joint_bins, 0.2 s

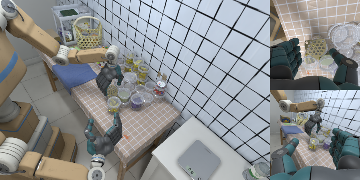R joints 35 13 42 103 -93 -29, 564 -45 226, -5 100 0, 97 4 25, 119, tips 0 -74 180, 43 71 184, 14 71 184, -14 71 184, -43 71 184. L joints 29 17 84 -161 112 47, 545 295 147, -1 -1 -100, 77 64 -2, 106, tips 0 67 180, 43 -65 184, 14 -65 184, -14 -65 184, -43 -65 184. Torso joints 600. Camera 654 -507 990, 5 68 -73, 99 6 13

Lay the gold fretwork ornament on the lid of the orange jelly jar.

128 128 128 128 128 128 195 128 128 128 128 128 128 128 128 128 128 128 128 128 128 128 129 125 119 124 122 125 174 128 128 128 128 128 128 128 128 128 128 128 128 128 128 128 128
